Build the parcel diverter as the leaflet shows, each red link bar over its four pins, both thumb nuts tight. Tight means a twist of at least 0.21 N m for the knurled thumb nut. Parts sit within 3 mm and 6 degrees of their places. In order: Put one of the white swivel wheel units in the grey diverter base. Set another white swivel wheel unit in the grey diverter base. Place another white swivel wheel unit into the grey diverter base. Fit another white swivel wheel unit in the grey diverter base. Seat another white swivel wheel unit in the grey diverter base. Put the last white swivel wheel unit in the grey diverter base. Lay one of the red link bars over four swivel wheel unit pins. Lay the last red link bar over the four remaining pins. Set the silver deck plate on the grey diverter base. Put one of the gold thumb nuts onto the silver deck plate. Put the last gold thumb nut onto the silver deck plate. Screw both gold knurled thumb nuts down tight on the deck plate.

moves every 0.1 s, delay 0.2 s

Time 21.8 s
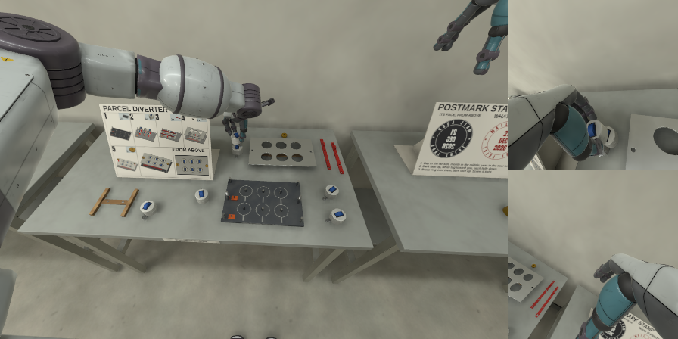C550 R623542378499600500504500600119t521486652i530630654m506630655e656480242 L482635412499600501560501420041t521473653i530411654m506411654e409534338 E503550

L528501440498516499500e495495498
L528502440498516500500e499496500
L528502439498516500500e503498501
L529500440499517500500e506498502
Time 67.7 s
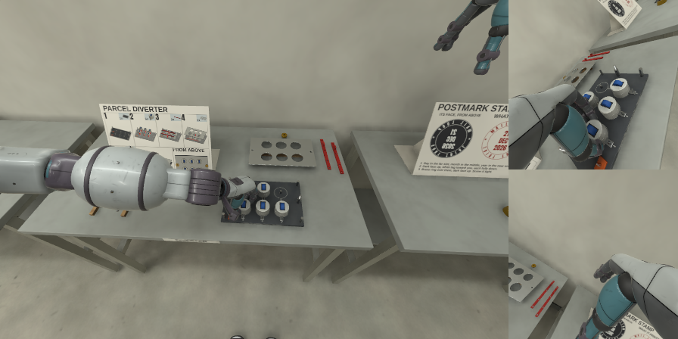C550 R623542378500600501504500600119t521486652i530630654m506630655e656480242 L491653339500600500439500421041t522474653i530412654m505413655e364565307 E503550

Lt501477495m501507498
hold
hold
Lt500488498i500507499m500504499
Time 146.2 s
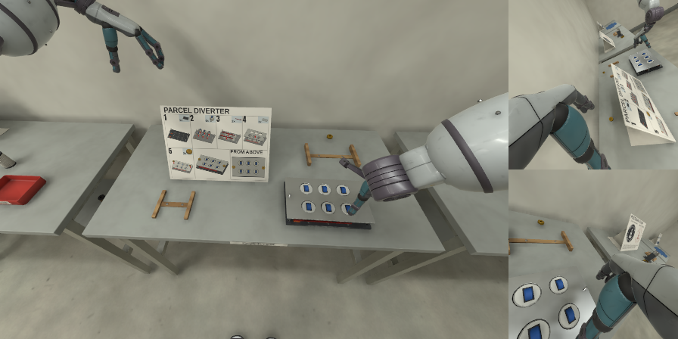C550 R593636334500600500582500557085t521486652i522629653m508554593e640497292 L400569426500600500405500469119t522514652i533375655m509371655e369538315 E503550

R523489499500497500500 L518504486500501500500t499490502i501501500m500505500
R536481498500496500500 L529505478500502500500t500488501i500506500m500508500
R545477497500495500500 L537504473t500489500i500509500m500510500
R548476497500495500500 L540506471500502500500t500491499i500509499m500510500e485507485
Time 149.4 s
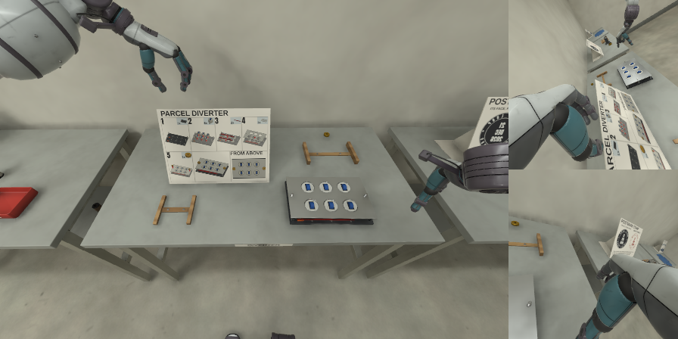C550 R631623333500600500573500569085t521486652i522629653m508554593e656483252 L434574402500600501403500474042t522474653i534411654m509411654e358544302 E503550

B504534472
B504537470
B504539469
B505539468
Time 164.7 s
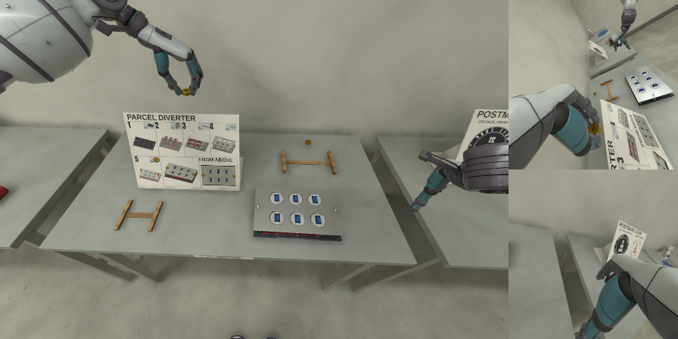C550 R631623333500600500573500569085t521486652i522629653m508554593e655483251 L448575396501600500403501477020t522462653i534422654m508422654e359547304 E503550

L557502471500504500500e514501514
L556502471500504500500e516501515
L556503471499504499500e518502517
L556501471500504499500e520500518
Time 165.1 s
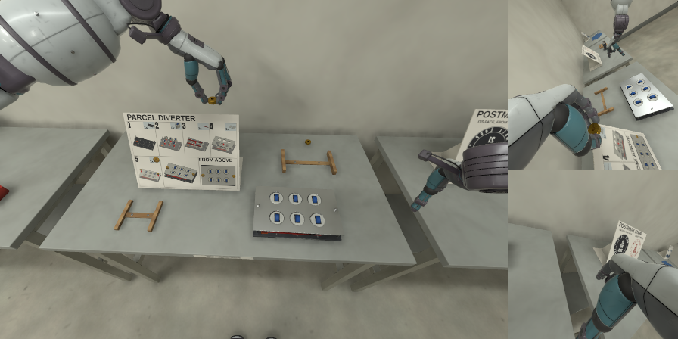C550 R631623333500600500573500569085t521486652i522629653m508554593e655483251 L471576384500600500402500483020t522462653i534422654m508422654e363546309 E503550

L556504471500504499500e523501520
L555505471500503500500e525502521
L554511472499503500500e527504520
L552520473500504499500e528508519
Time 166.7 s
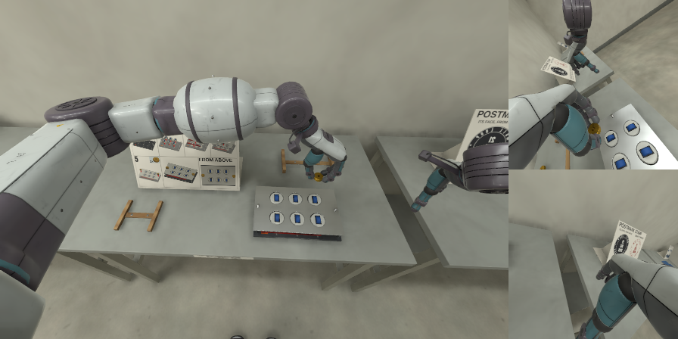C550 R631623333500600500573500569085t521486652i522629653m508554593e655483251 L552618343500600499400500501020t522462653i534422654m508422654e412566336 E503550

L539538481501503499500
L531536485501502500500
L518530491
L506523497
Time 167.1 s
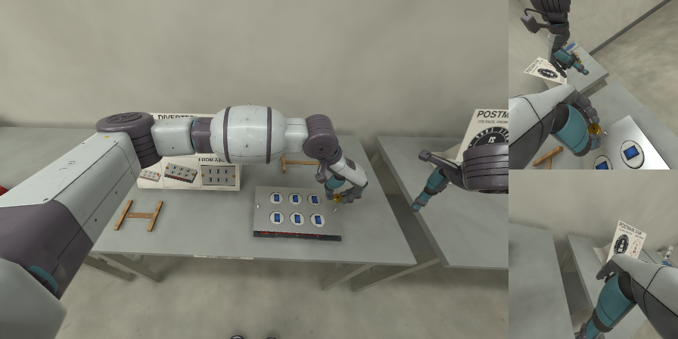C550 R631623333500600500573500569085t521486652i522629653m508554593e655483251 L569633334500600499400500505020t522462653i534422654m509422654e429576338 E503550

L499513501
L498504501500500499500
hold
hold
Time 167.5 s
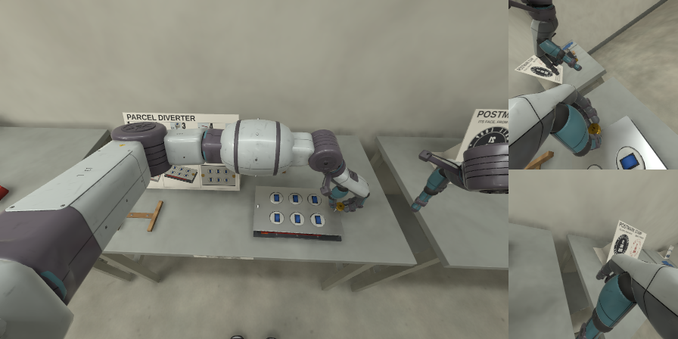C550 R631623333500600500573500569085t521486652i522629653m508554593e655483251 L572641333500600500400500505020t522462653i534422654m509422654e434582336 E503550

L501501500
L500503502
L499504503
L499505503
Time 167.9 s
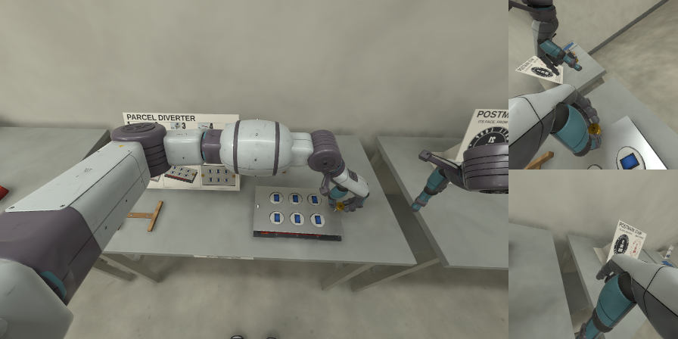C550 R631623333500600500573500569085t521486652i522629653m508554593e655483251 L572642333500600500400500505020t522462653i534422654m509422654e433582336 E503550

L500505503
L500505502
L500505501
L500506500
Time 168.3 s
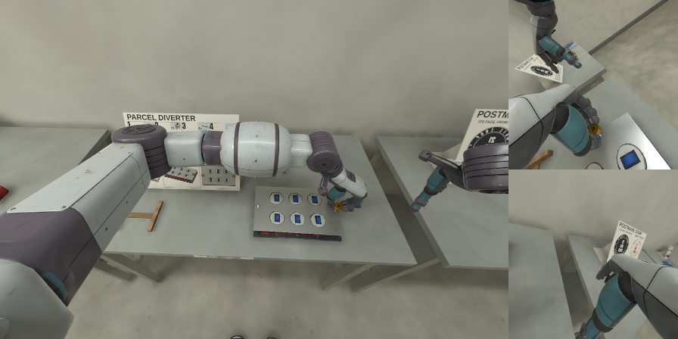C550 R631623333500600500573500569085t521486652i522629653m508554593e655483251 L572644334500600500400500505020t522462653i534422654m509422654e433583336 E503550

L500506500e501500500
L500506500
L500505500
L500506500
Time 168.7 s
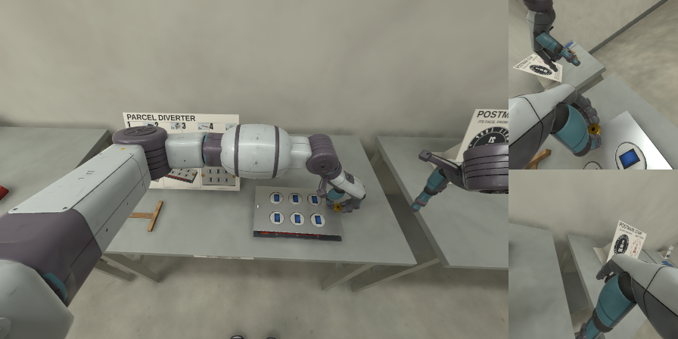C550 R631623333500600500573500569085t521486652i522629653m508554593e655483251 L572646334500600500400500505020t521462653i533422654m509422654e433584335 E503550

L500505500
L500500500
hold
hold
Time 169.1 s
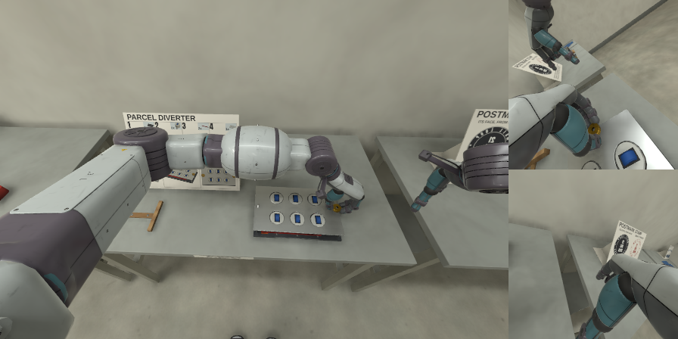C550 R631623333500600500573500569085t521486652i522629653m508554593e655483251 L572648334500600500400500505020t521463653i533422654m509422654e434584335 E503550

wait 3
Lt502486496i499508498
L500500499t501493498i500504499m500503499
Lt499500500i499500500m500500501
Lt500501500i500499500m500499500
hold
Lt501500500i500499500m500499500
Lt500501500i500498500m500498500
Lt500505500i500495500m500494500
Lt500508500i500494500m500492500
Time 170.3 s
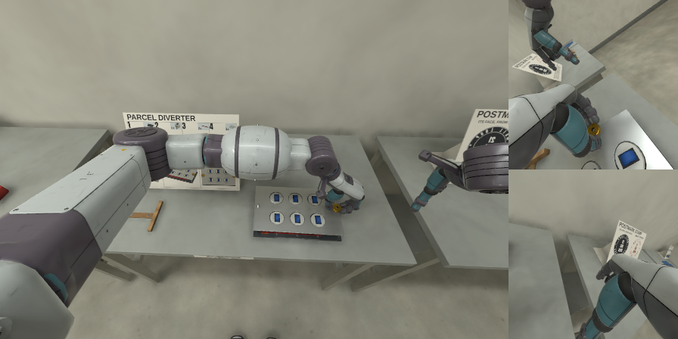C550 R631623333500600500573500569085t521486652i522629653m508554593e655483251 L572648334500600500400500505024t521465653i534420654m509420654e433584335 E503550

Lt500505500i500495500m500495500
hold
hold
hold
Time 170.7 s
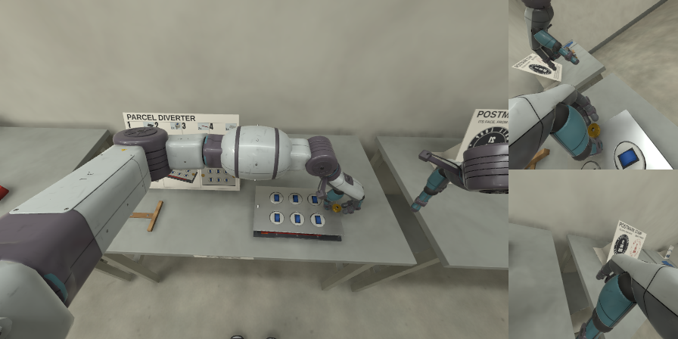C550 R631623333500600500573500569085t521486652i522629653m508554593e655483251 L572648334500600500400500505038t521471653i534414654m509413654e433584335 E503550

L500493500
L500483500i500499500
L500474509501499500500t501502500i500498500m500498500
L499472523501496500500i500498500
L498479540500494500500
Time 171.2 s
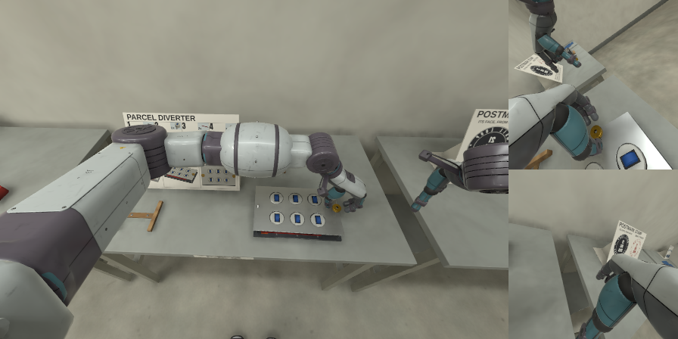C550 R631623333500600500573500569085t521486652i522629653m508554593e655483251 L572643334500600500400500505038t521472653i534413654m509413654e433583336 E503550

L497490553499492500500e501488504
L497498560500491500500e503491504
L498500562500490500500e506494503
L498501560500490500500e509497502
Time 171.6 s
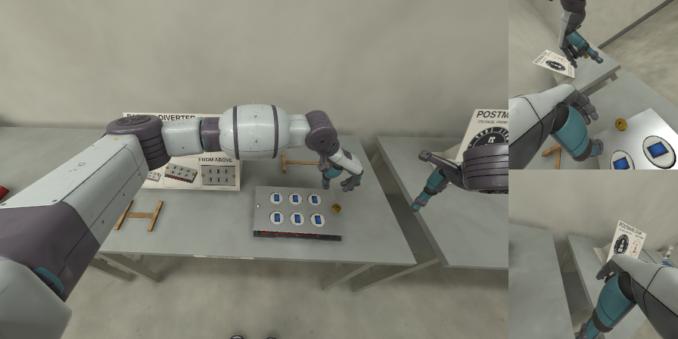C550 R631623333500600500573500569085t521486652i522629653m508554593e655483252 L571636352500600500400500496042t522473653i534411654m509411654e433578338 E503550

L498498561501490500500e511495502
L498499561501490500500e514495503
L498500561501490500500e516496503
L498500561501490500500e519496503
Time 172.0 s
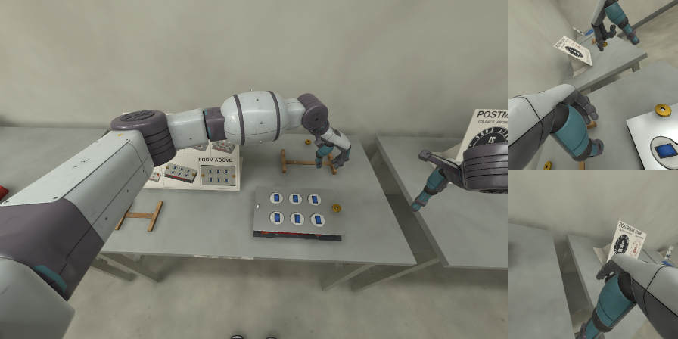C550 R631623333500600500573500569085t521486652i522629653m508554593e655483251 L570636377500600499402500482042t522473653i534411654m509411654e436575339 E503550

L498499561502491500500e522494502
L498500561502491500500e526494502
L498500561502490500500e531494501
L498502561501490500500e537494500
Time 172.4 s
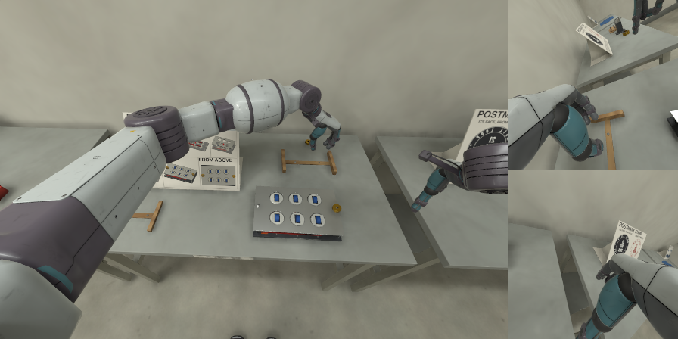C550 R631623333500600500573500569085t521486652i522629653m508554593e655483251 L569636402500600499405499469042t522473653i534411654m509411654e445573340 E503550

L498503561501490500500e544491498
L499514548502492500500e543492497
L500528530502495500500e536501494
L500534514e525510493
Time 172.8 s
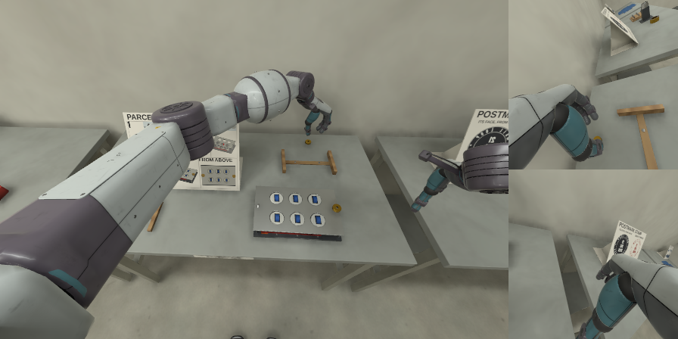C550 R631623333500600500573500569085t521486652i522629653m508554593e655483251 L567637427500600498410499456042t522473653i534411654m509411654e461570340 E503550

L500530505
L501516502
L501507500
hold
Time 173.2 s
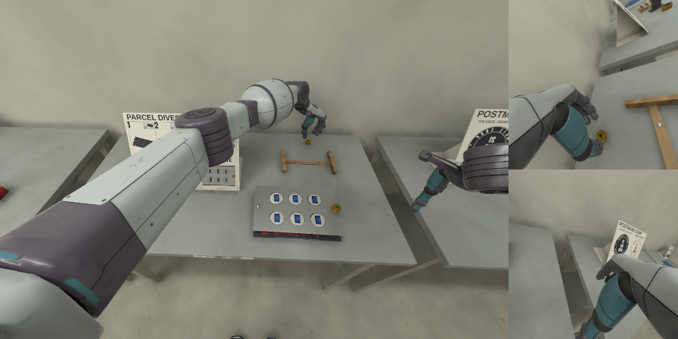C550 R631623333500600500573500569085t521486652i522629653m508554593e655483251 L567648432500600499411500454042t522473653i534411654m509411654e473573337 E503550

hold
L500502500
L500511501
L500520502
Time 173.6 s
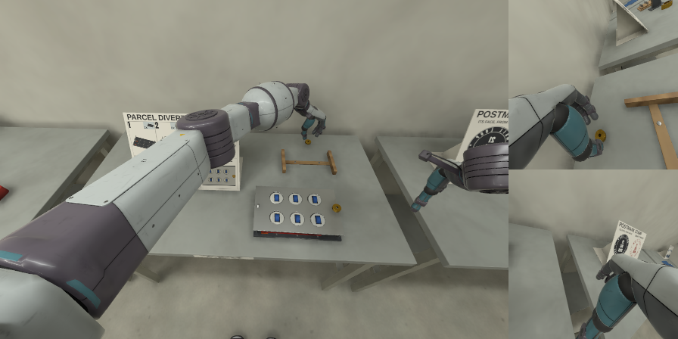C550 R631623333500600500573500569085t521486652i522629653m508554593e655483251 L567650433500600500411500454042t522473653i534411654m509411654e474573337 E503550

L500523502
L500519502
L500512501
hold
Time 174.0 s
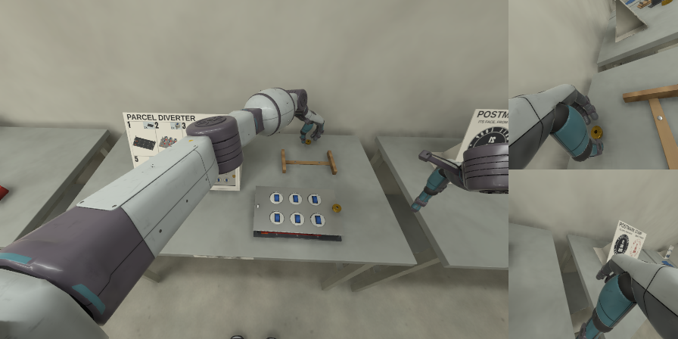C550 R631623333500600500573500569085t521486652i522629653m508554593e655483251 L567657433500600500411500454042t522473653i534411654m509411654e479576335 E503550

hold
L499499500
hold
hold
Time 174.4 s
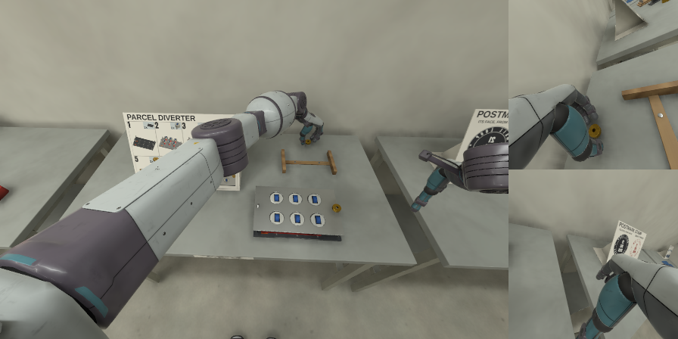C550 R631623333500600500573500569085t521486652i522629653m508554593e655483251 L567659433500600500411500454042t522473653i534411654m509411654e482577334 E503550

hold
L500502500
L500505501
L500506501
L501506500
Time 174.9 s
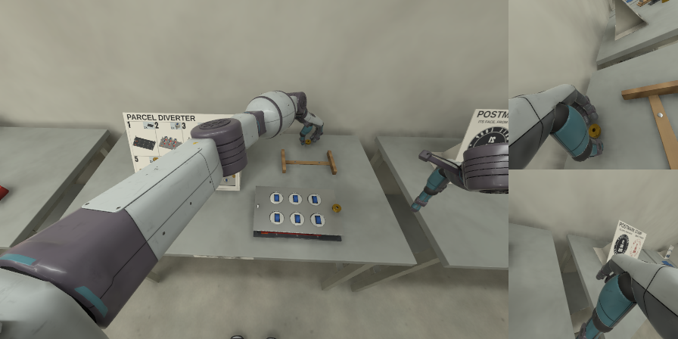C550 R631623333500600500573500569085t521486652i522629653m508554593e655483251 L567659433500600500411500454042t522473653i534411654m509411654e481577334 E503550

L501505500
L500500500
hold
hold
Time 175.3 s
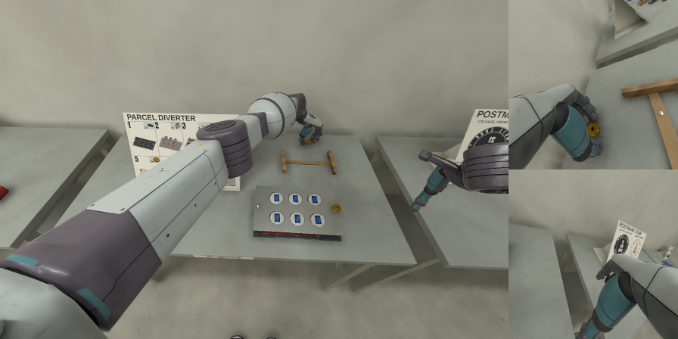C550 R631623333500600500573500569085t521486652i522629653m508554593e655483252 L567661434500600500411500454043t521474653i534411654m509411654e485577333 E503550

hold
hold
hold
L501500500t499498500i500501500m500502500
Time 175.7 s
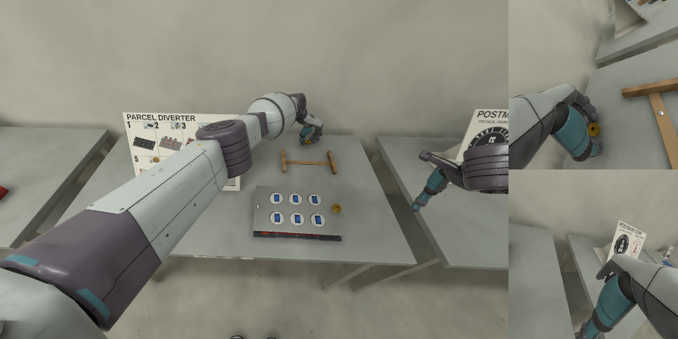C550 R631623333500600500573500569085t521486652i522629653m508554593e655483251 L567661434500600500411500454042t522474653i534411654m509411654e484577333 E503550

L501500500500499500500t499495500i500505500m500505500
Lt500492500i500508500m500508500
Lt500490500i500510500m500510500
Lt500490500i500505500m500505500
Lt500497500i500505500m500505500
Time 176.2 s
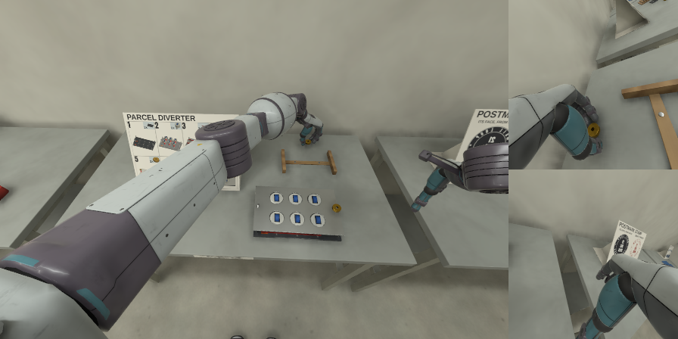C550 R631623333500600500573500569085t521486652i522629653m508554593e655483251 L567661434500600500412500453033t521469653i534416654m509416654e484578333 E503550

Lt500500499i500501499m499502499
Lt501494498i499504499m499505498
L500498500t502486496i499506498m499507497
L500488500t502485496
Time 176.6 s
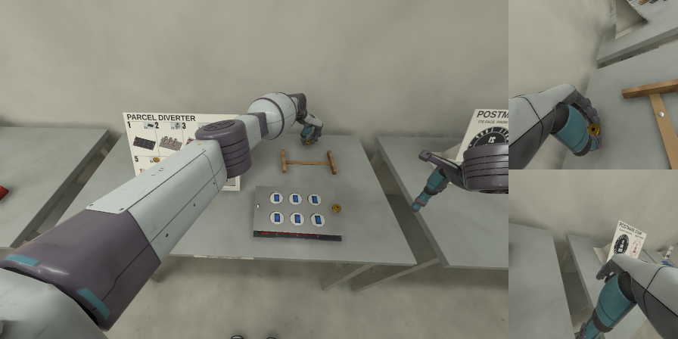C550 R631623333500600500573500569085t521486652i522629653m508554593e655483251 L567661434500600500412500453023t521465653i534422655m509421655e484578333 E503550

L500475500t501485496i499507498m500507497
L499458499m500508497
L496450496
L490456487500499499500e448483515
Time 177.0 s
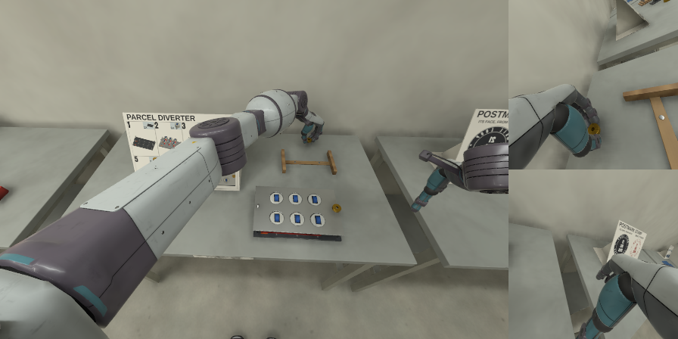C550 R631623333500600500573500569085t521486652i522629653m508554593e655483251 L567656434500600500412500453020t522463652i534422654m509422654e479576335 E503550

L483470476500498499500e438487513
L477482467499497500500
L472489459498496500500
L468496452498495499500
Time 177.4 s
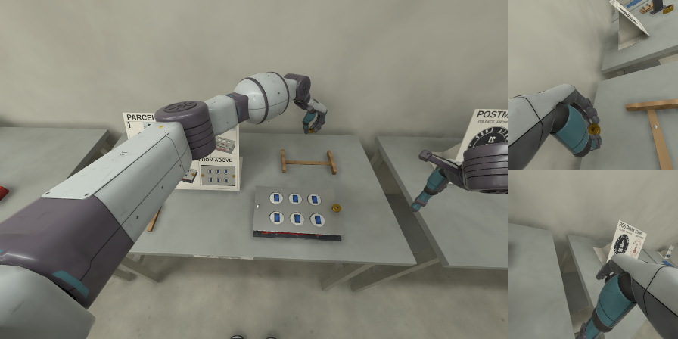C550 R631623333500600500573500569085t521486652i522629653m508554593e655483251 L564639429500600502412501452020t521463653i534422654m509422654e459570341 E503550

L465501447499495499500e432498494
L464501446499495500500e437497491
L464499446498495500500e442498489
L464501445498495500500e446502486
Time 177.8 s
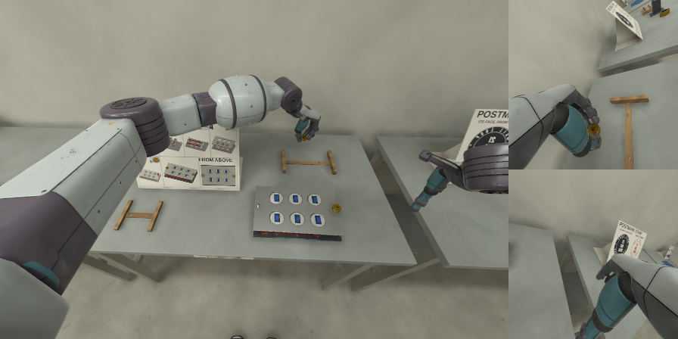C550 R631623333500600500573500569085t521486652i522629653m508554593e655483251 L552636410500600502416501446020t521463653i534422654m509422654e431568340 E503550

L464502446498495500500e449503483
L464501447499495500500e453503481
L464501446498495501500
L464502445498495501500
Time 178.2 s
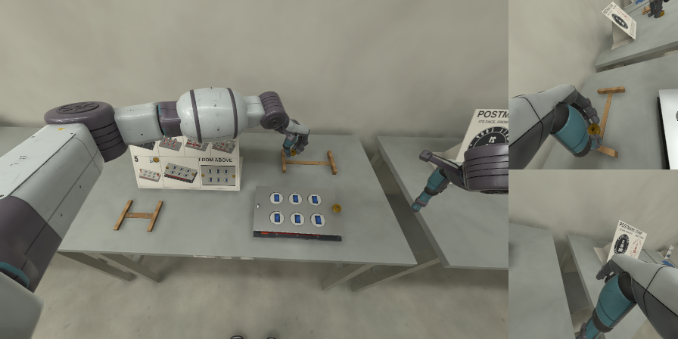C550 R631623333500600500573500569085t521486652i522629653m508554593e655483251 L537636388501600502420502440020t521463653i534422654m509422654e408568334 E503550

L464501446499495500500
L464501447499495500500e460504475
L464501447499495501500e462502475
L465501448499495501500e465502474
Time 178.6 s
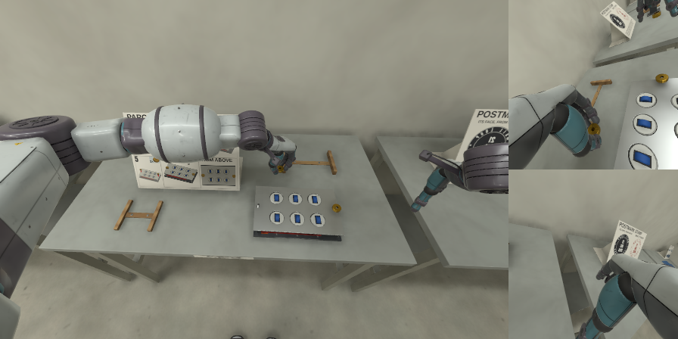C550 R631623333500600500573500569085t521486652i522629653m508554593e655483251 L522636365501600502425502434020t521463653i534422654m509422654e389571325 E503550

L469506452498496501500e469506474
L474509461499497501500e476507478
L485516477499498501500e487509486
L495518492
